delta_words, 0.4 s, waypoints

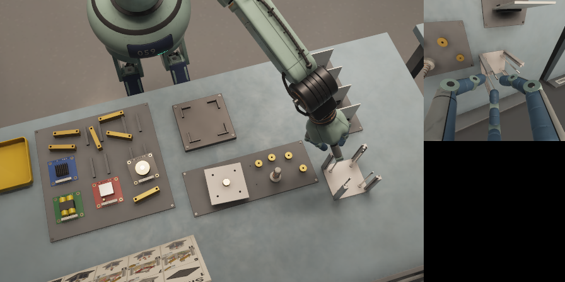R 303 999 432, 39 91 -12, 87 -41 -29, 27, tips 0 -26 146, 16 9 145, -16 9 145. Base. Camera 1136, 0 91 41, 100 0 0

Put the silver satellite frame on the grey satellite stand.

R right 1 down 3 near 1 tipaway 0 open 5t500502501i505502501m495502501 B500500500
